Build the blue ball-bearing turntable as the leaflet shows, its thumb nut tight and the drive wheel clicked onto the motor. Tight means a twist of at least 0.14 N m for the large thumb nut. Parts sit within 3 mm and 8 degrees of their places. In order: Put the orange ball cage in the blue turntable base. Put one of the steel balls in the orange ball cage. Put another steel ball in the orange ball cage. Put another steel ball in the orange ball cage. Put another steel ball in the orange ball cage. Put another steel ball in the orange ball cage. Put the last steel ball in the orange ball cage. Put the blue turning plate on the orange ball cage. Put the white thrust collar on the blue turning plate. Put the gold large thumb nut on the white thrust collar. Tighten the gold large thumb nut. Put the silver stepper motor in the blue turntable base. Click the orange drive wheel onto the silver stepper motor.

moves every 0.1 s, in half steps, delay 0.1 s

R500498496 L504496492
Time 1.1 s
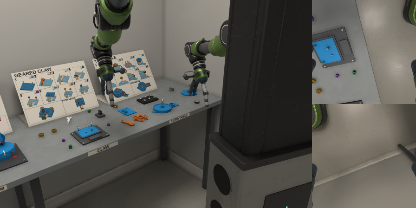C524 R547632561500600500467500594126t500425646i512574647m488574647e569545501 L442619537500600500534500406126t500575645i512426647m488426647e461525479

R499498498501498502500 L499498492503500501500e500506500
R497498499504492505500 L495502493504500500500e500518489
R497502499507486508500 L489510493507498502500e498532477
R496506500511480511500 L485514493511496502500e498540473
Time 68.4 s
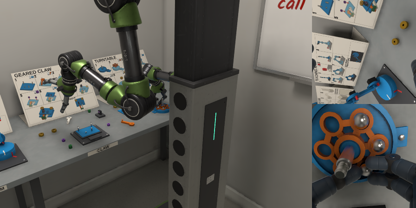C524 R498673635500600500420500441005t500488629i512510630m488511631e545605564 L380620545433556548545583467126t500575645i512426647m488426647e479603481

Rt500501500i500499500m500499500
Rt500499500i500501500m500501500
Rt500497500i500503500m500503500
Rt500496500i500504500m500504500
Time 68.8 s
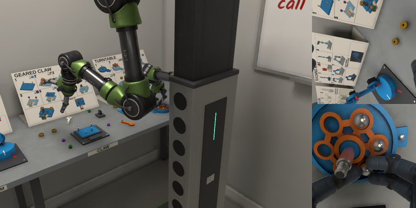C524 R498673635500600500420500441006t500488630i512511631m488511631e545605564 L380620545433556548545583467126t500575645i512426647m488426647e479603481

hold
hold
hold
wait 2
R502488499t500499500i500501500
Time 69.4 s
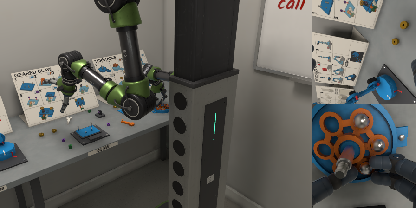C524 R498673635500600500420500441014t500484630i512515631m488515631e545605564 L380620545433556548545583467126t500575645i512426647m488426647e479603481

R502476499
R500462500i500501500
R494454502500498500500
R485452512500490500500
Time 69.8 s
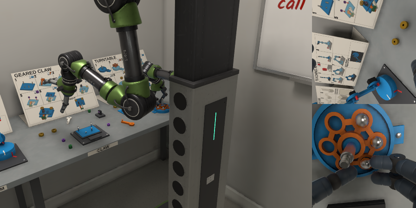C524 R498668635500600500420500441015t500483630i512515631m488515631e546605564 L380620545433556548545583467126t500575645i512426647m488426647e479603481

R472454523500480500500t500497500i500503500m500504500
R459466539500472500500
R452478550500470500500i500503500
R459490545500466500500
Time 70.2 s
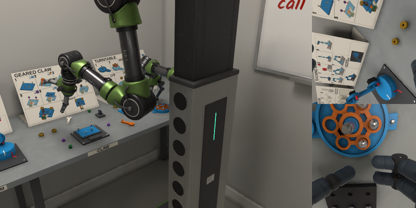C524 R493662639500600500427500432021t500481630i512518631m488518631e543605566 L380620545433556548545583467126t500575645i512426647m488426647e479603481

R473496536500462500500
R479498529500460500500
R475498531501458502500m500500499
R471500536501458502500
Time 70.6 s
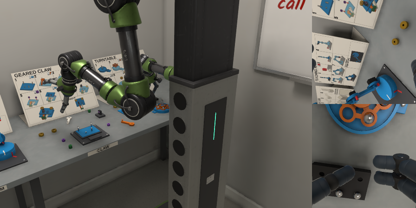C524 R488661646501600499443500418022t500480630i512519631m488519631e539604570 L380620545433556548545583467126t500575645i512426647m488426647e479603481

R468502540501458502500
R469502542501458502500
R468502540501458502500
R470502539502456499500
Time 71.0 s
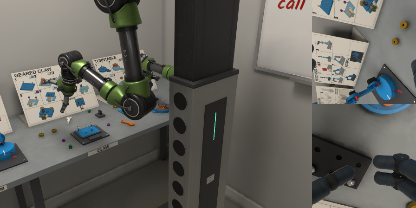C524 R482661652500600499465499406022t500480630i512519631m488519630e536603574 L380620545433556548545583467126t500575645i512426647m488426647e479603481

R467502538503456501500
R468502540503458501500
R468502540501458502500
R472502534500458500500
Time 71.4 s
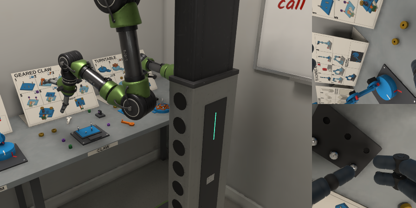C524 R476662659500600500490500400022t500480630i512519631m488519630e533602577 L380620545433556548545583467126t500575645i512426647m488426647e479603481

R477506525500460500500
R482516521501472502500
R488528519501484502500
R492532514
